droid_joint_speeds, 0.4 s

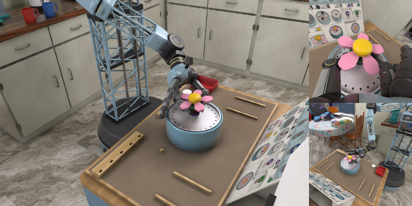R joints 71 97 50 106 -6 -62 23, 755 -348 128, 77 -43 -46, -46 -89 7, 15, tips 0 -22 176, 30 115 165, 0 16 178, -30 115 165. Torso joints 785. Camera 1179 -950 666, -59 57 -58, 71 70 -4

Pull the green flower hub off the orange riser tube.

[0.00, 0.00, 0.00, 0.00, 0.00, 0.00, 0.00, 0.87, 0.000, -0.005, 0.000, 0.000, 0.000, 0.000, 0.000, 0.006, 0.000, 0.000, 0.000, 0.000, 0.000]
